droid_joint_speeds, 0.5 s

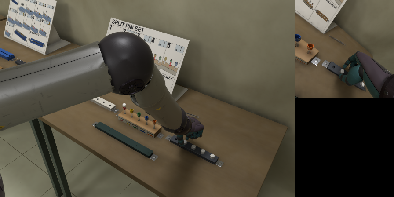R joints 22 81 25 72 -4 -4 -36, 699 -11 30, 6 2 -100, 96 26 6, 11, tips 15 28 124, 15 65 125, 6 44 74, -10 40 66, -21 39 59. Torso joints 837. Base. Camera 181 -442 725, 50 62 -61, 78 -63 0

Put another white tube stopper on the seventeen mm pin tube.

[0.00, 0.02, 0.01, -0.02, -0.01, 0.00, -0.01, 0.98, 0.000, 0.015, 0.001, 0.000, -0.012, 0.000, 0.000, 0.000, 0.000, 0.000, 0.000, 0.000, 0.000, 0.000, 0.000, 0.000, 0.000, 0.000, 0.000]
